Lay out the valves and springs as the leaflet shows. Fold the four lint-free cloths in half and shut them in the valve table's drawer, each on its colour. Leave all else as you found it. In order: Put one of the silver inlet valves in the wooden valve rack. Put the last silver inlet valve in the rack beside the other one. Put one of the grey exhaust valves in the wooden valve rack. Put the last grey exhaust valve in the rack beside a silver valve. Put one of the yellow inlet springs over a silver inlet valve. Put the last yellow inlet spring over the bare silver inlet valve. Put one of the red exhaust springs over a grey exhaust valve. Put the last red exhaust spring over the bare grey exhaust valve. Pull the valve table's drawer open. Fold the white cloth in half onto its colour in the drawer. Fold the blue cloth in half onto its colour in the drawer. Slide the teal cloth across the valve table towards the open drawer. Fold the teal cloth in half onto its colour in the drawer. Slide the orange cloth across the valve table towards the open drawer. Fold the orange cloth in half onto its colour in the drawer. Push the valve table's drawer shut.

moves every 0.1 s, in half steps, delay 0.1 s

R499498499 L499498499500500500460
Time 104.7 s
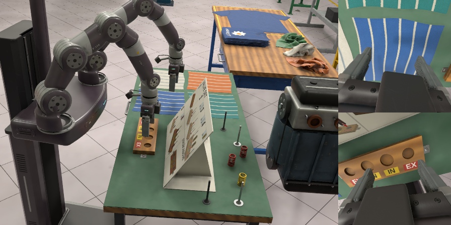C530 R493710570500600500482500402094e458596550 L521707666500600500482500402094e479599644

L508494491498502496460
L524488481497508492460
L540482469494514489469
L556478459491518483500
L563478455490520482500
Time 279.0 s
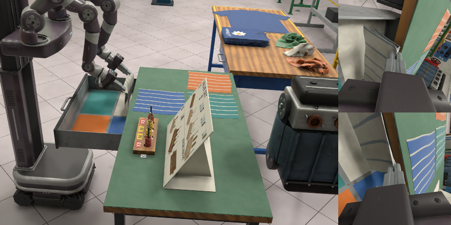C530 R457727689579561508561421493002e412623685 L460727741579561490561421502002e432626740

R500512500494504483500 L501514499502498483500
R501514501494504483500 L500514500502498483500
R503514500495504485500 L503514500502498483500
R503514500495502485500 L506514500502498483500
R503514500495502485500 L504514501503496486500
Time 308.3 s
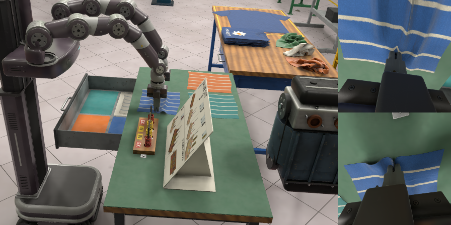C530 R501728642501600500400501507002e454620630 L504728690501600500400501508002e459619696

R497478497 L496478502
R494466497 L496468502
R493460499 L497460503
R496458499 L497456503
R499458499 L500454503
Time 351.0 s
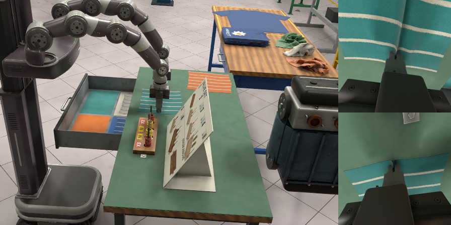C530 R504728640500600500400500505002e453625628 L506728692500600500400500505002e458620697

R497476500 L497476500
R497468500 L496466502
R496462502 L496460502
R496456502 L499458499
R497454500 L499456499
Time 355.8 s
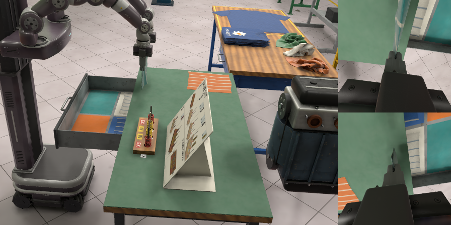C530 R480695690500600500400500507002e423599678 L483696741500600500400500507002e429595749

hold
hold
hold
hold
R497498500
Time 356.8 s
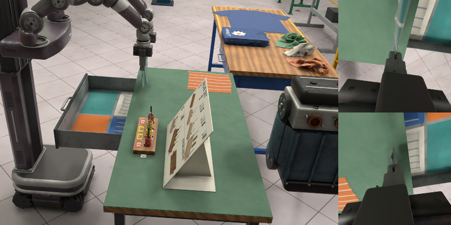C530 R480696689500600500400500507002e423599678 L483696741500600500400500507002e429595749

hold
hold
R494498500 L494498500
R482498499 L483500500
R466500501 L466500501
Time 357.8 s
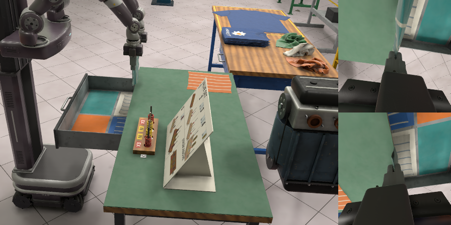C530 R464696690501600500400501506002e415588679 L467696742501600500400501505002e421584748

R431510500502498507500 L428510506500498506500
R429512501502500510500 L429514504500498508500
R426516502500500511500 L429516504502500513500
R428518500500500514500 L428516503500500514500
R431518500500500514500 L428518503500500514500
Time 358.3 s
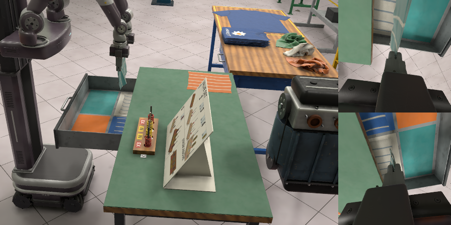C530 R447699691495600500400495504002e411585680 L449699743495600500400495504002e418582748

R429516501500500514500 L428518503502500513500
R426516502500500514500 L426516502502500513500
R426518502500500514500 L428518503500500514500
R429522504502500516500 L429524504500500517500
R431530503500500517500 L432528504500500517500
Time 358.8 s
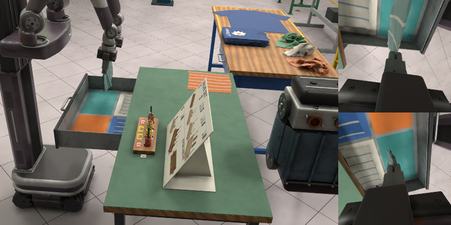C530 R428704691482598501402482504002e409585682 L430705744482598501402482504002e417583747

R434534500500500517500 L435530504500500517500
R439536500502500518500 L435532504500500517500
R442538500502500518500 L436534503500500517500
R445540500500500517500 L438540501502500518500
R449542498500500517500 L443544501502500516500
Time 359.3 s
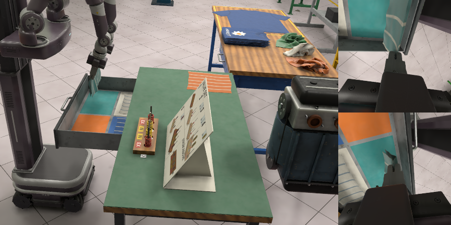C530 R409715692465594501406465504002e412595685 L411715745465594501406465504002e422593746

R456544500500500514500 L458544501502500513500
R465544502502500510500 L470544502500500511500
R475536501502500507500 L480538503500500508500
R486526500500500506500 L487528502
R492514500 L494514500
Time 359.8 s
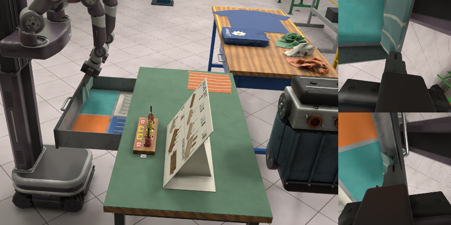C530 R400726692456590502410456504002e415606688 L402726745455589502411455503002e427606744

L497504500500500500500
hold
hold
hold
hold
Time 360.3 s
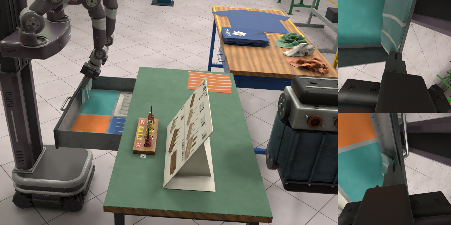C530 R399727693455589502411455504002e416607688 L401727745455589501411455503002e427607745

hold
hold
hold
hold
hold
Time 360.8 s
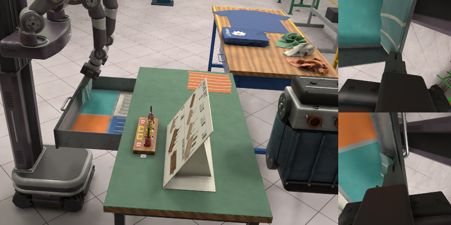C530 R399727693455589502411455504002e416607688 L401727745455589501411455503002e427607745

hold
hold
hold
hold
hold
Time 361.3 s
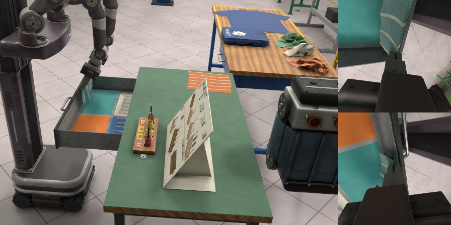C530 R399727693455589502411455504002e416607688 L401727745455589501411455503002e427607745

hold
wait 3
R499508499 L499506499501502501500
R500518500501500501500 L500514497
R501526499 L504522496500500503500
R501532499500500503500 L510528496500500503500
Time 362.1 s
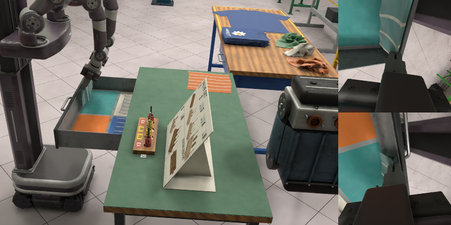C530 R400730693454589502411454504002e416609688 L401730745454589502411454504002e427608744

R508530500 L511530497
R516526501 L514528497
R521524501 L518526498
R524524498 L521522498
R525524499 L524522498
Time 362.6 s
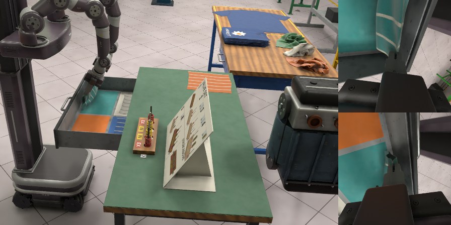C530 R404738693453588502412453504002e419618688 L406738744453588502412453504002e430617743

R525524499 L523522500
R525524499 L520522500
R524524501 L524522498
R524524501 L524524498
R523522500 L523524500
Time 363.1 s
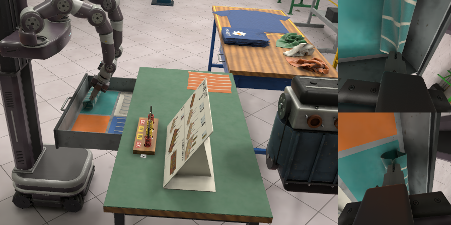C530 R411745693453588502412453504002e422626686 L413744744453588502412453504002e432624744

R523522500 L523524500
R523522500 L524524501
R524524498 L525524499
R527524498 L524524498
R525524499 L524522498
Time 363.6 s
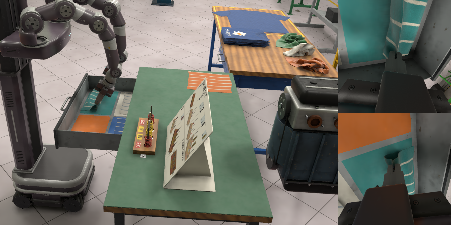C530 R418752692453588502412453504002e424634685 L420751744453588502412453504002e433632745

R523524500 L524522498
R521522498 L521522501
R520518500 L518522501
R513514501 L516516498
R510508501 L511508497
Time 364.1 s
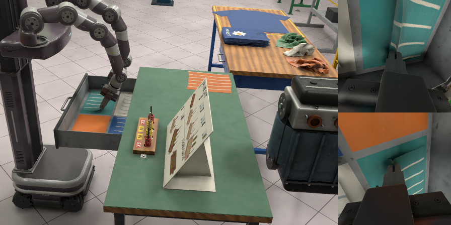C530 R425758693453588502412453504002e424644684 L427758743453588502412453504002e433641746

L504502498
R501500499
hold
hold
R500498500 L501500499
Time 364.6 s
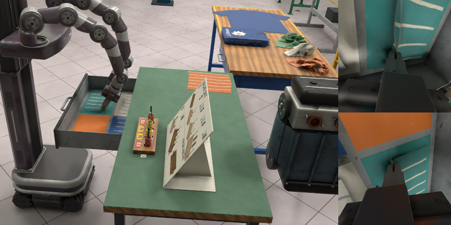C530 R425759692453588502412453504002e425645683 L427759743453588502412453504002e433642746

R504500501 L503500500
R508500500 L506500500
R508500497 L508500500
R507500498 L507500498
R506500500 L504500498
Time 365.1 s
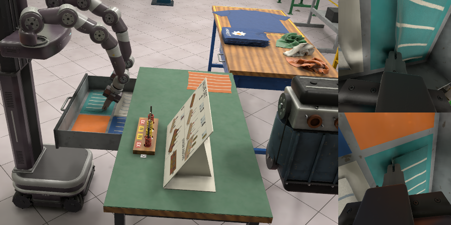C530 R427759692453588502412453504002e425646683 L429759743453588502412453504002e433643746

R503498500 L503498500
hold
hold
hold
R499496499500500500515 L499498499500500500515
L499496499
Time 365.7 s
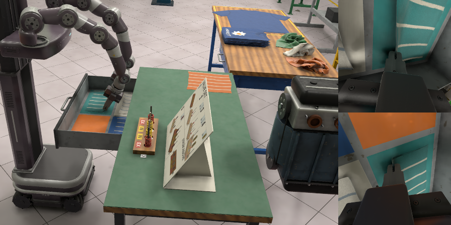C530 R428759692453588502412453504002e425647683 L430759743453588502412453504002e433643746

R500496500
R499496501 L497496500
R497496500
R499496499 L499496499
hold
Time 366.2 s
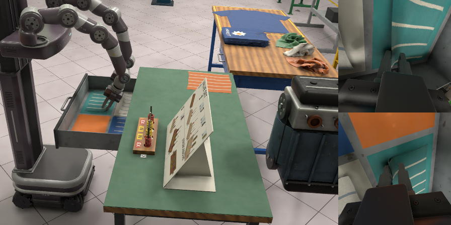C530 R428758692453588502412453504017e425646683 L430759743453588502412453504017e433643746

R500496500 L499496499
R500488500501500499500 L503488500
R506474500 L508474500500500497500
R508460500500498494500 L510460501500500494500
R506450497500498492500 L508450500498500490500
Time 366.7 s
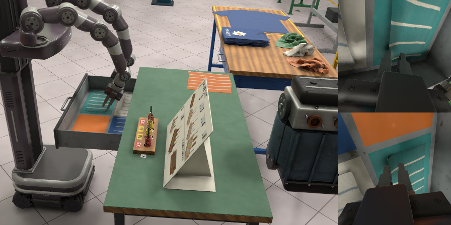C530 R430755692454589502411454504017e425643683 L431755743455589502411455504017e434640746

R507444496500500489500 L507446501498500487500
R506444497500500486500 L504444501501500487500
R504444498500500486500 L503446500501500487500
R504444501500500486500 L504448498500500486500
R506446503498500484500 L504446498498500484500
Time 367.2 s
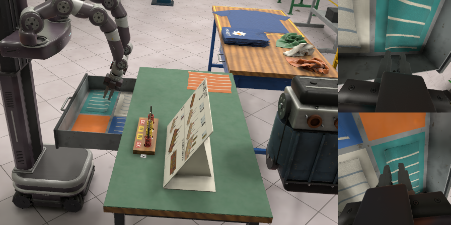C530 R432740692466594502406466503017e425624683 L433741743466594502406466504017e433622746

R506446503498500484500 L504446498498500484500
R503450500498500484500 L501450499500500486500
R501454499500500486500 L500456500500500486500
R499464499500500489500 L500466500500500489500
R499474499498500493500 L501476499501500493500
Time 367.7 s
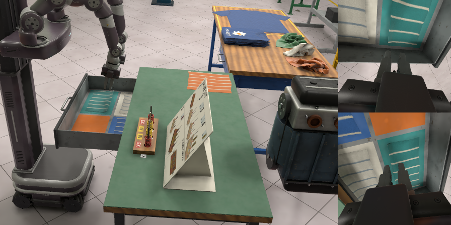C530 R433727692481598502402481504017e420607684 L434728743481598501402481504017e428605746

R497486497 L500488500500500497500
R499496499500500500500
hold
L499498499
R499496499 L500496497
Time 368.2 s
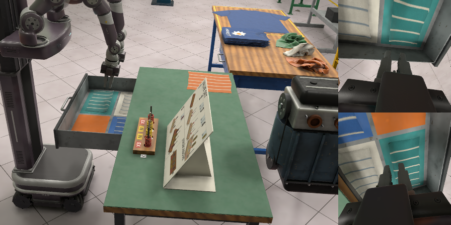C530 R433724692483599501402483504017e418603684 L435726743482598500402482504017e427602746

R510486498501498496500 L511486497500500494500
R525474499503498489500 L524476495498500487500
R540464499504498482500 L538462495498502482500
R550458500505496477500 L549452495498502479500
R555460500505496477500 L556456496498502476500
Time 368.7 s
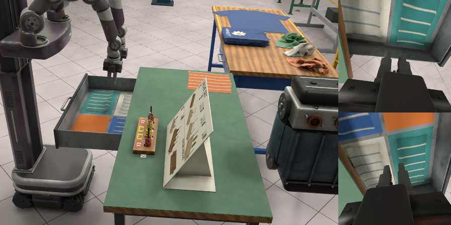C530 R440718692493600503400493502017e416599682 L442719742493600500400493505017e425597746

R557468502505498477500 L562468496498500476500
R562478504505498477500 L568482496498500476500
R567486506504498476500 L573488496498502476500
R568492504502498477500 L572492497498502476500
R569492503501496476500 L571492499498502476500
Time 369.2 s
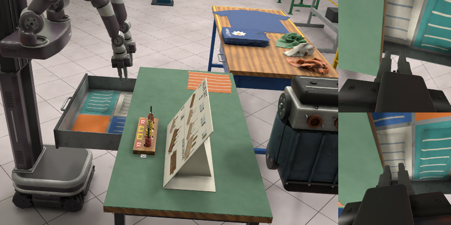C530 R459712693516598508401516499017e416595680 L462713741517599497402517506017e423593747

R569494500502496474500 L569492497498500476500
R568494499502498474500 L568492496498500476500
R571496499501498476500 L569496494498502476500
R575494500501496476500 L569496494498502476500
R572496500501496476500 L569496497499500475500
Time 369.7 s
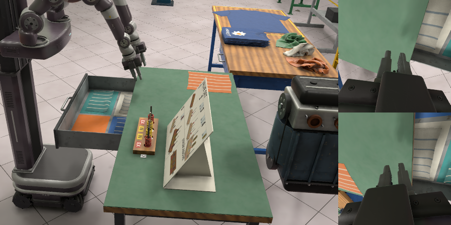C530 R477711693535593510406535497017e418599679 L480712740536593495407536507017e425597748

R571496501501498476500 L569496497499500475500
R572498503501498473500 L569500497499500475500
R571502504501496473500 L571504496499502475500
R571506504499496475500 L572506497499502475500
R571510501499498475500 L572506497499500475500
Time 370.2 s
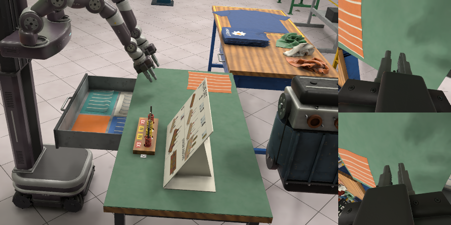C530 R497712694554583511417555494017e423608678 L500712739555583493417556507017e429605748

R569510503498498473500e527550504 L571506496498500473500
R568506504499498472500 L569508494498502473500
R561506506499498472500 L564508494499502475500
R557506507499498475500 L556508496498500476500
R544506506500498480500 L544504498498500482500
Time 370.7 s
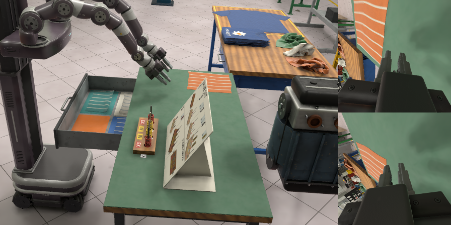C530 R516714695572568512432573491017e428622678 L520715737573568492432573507017e433620748

R533504504498500484500 L530502498500502486500e520528500
R516502501500500492500 L513500498500500492500e518512501
Le507508501
L497498500500500497500
hold
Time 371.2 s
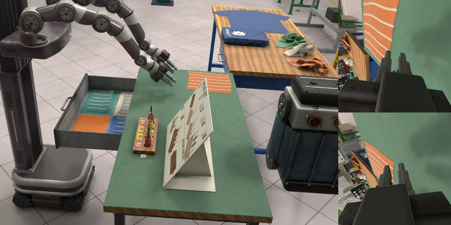C530 R523715695578562512439579491017e429630679 L525716737578562491439579507017e436626748

hold
hold
R497498500
L497498500
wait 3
B503503500
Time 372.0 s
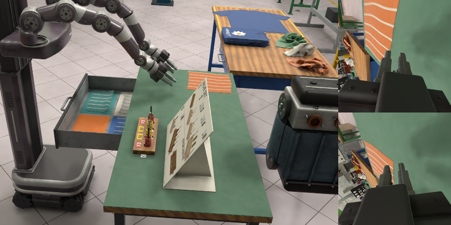C530 R523715695578562512439579491017e429630679 L525716737579561491439579507017e436626748

B512510501
B525519501
L504504507 B535527501
B540531502
B540531502
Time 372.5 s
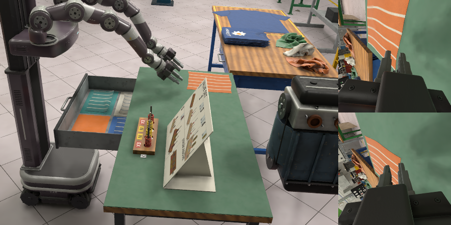C530 R535715704578562512439579491017e439631686 L537716746579561491439579507017e446627755

B535527501
B525519501
B512509501
hold
hold
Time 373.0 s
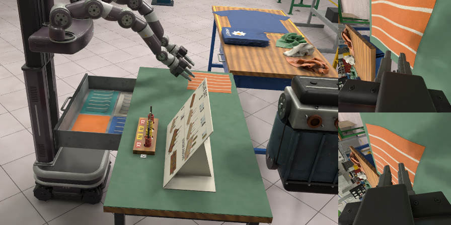C530 R549716715578562513439579490017e455630698 L551716758579561491439579506017e462625767

hold
hold
hold
hold
hold
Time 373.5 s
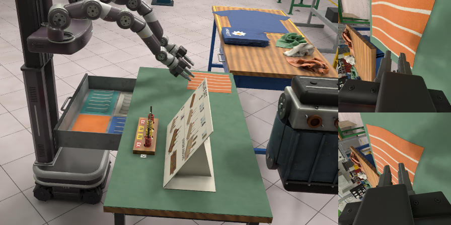C530 R549716715578562513439579490017e455631698 L551716757578561492439579506017e462626767

hold
hold
R504508498 L506508500
R510518498 L513518498
R510522498 L514524497
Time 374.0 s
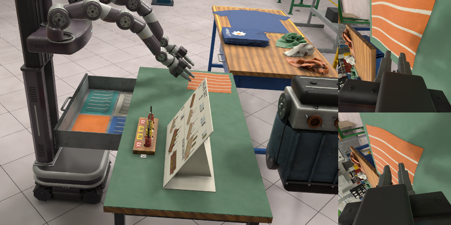C530 R549717715578562513439579490017e455632698 L552717757579561492439579507017e462627767

R507522498 L513522498
R508520497500502497500 L513518498
R507520498 L510516498
R503512500 L504510498
hold
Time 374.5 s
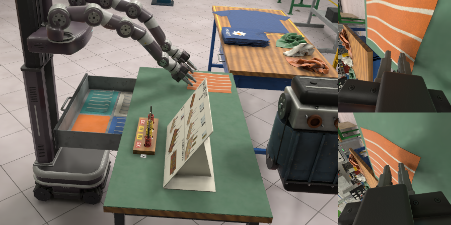C530 R552723715578561512439579491017e455642697 L556724757579561492439579507017e462638767

hold
hold
hold
hold
R499502499 L499502499
R497506497 L497506500
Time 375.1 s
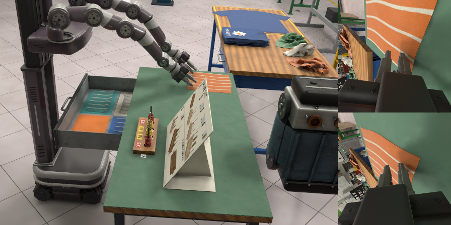C530 R552723715578561512439579491017e455642697 L556724757579561492439579507017e462638767

R496506499 L497508500
R497506500 L497506500
R497508500 L497506500
hold
R496506499 L497506500
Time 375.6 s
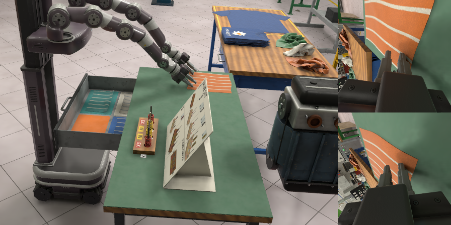C530 R553725715579561512440580491017e455645697 L556725757579561492440579506017e461641767

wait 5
L497504500
hold
hold
R493504499 L493504499
R484504499 L486504500
R476504499 L476504502
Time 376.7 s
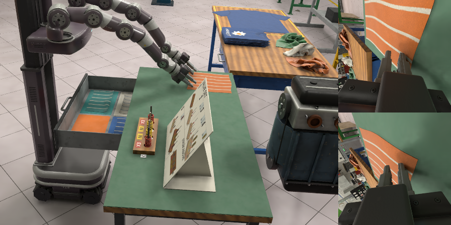C530 R552725715579561512440580491017e455645697 L556725757579561492440579506017e461641767

R466504501 L466504501
R460504501 L460504501
R462504499 L460504501
R463506501 L462506502
R463506501 L463506501
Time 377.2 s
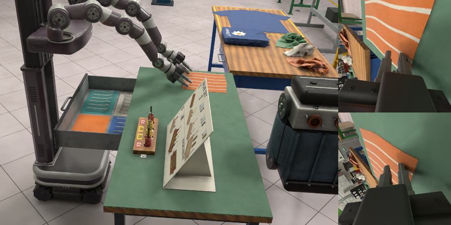C530 R544725715579560512440580491017e454637698 L548725757579560492440580506017e461633767

R462506499 L462506502
R462506499 L460506501
R463506501 L460506501
R463506501 L462506499
R463506501 L463506501
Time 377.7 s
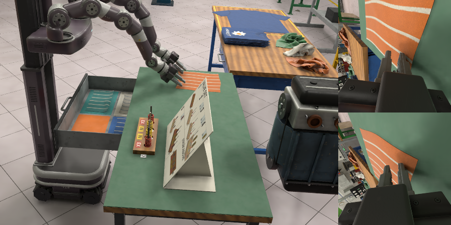C530 R535725715579560512440580491017e452631700 L539725757579560492440580506016e460628766

R462506499 L462506502
R462506499 L460506501
R463506501 L460506501
R463506501 L460506501
R462506499 L460506501
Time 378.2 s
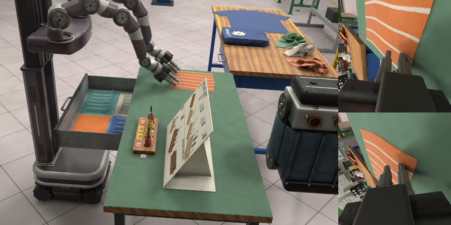C530 R526725716579560512440580491017e450628701 L529725758579560492440580506016e459625766

R462506499 L462506499
R463506501 L462506499
R463506501 L462506502
R463506501 L462504502
R462506499 L462504502
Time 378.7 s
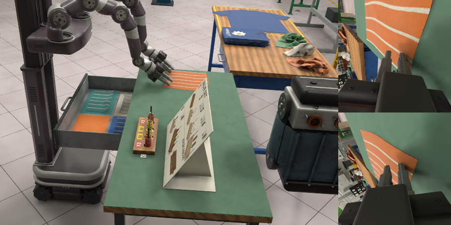C530 R518725716579560512440580491017e449625702 L521725758579560492440580507016e458623766

R462504499 L460506501
R463504501 L460504501
R463506501 L460504501
R462504499 L462504502
R462504499 L462504502
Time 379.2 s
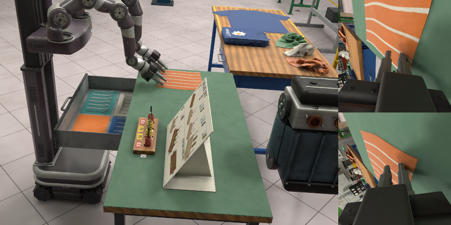C530 R508725716579560512440580491017e446623704 L511725758579561492440580506017e457621765

R463504501 L462504502
R463504501 L463504501
R463504501 L462504499
R465504499 L460504501
R463504501 L462504502
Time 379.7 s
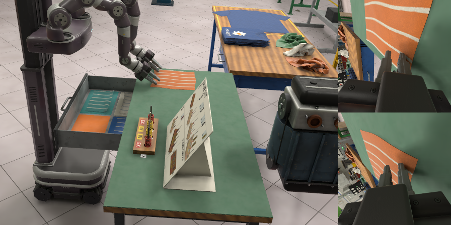C530 R500725717579561512440580491017e444621706 L503725759579561492440580506016e455621764

R462504499 L463504501
R462504499 L460504501
R463504501 L460504501
R466504501 L463504501
R467504499 L468504502
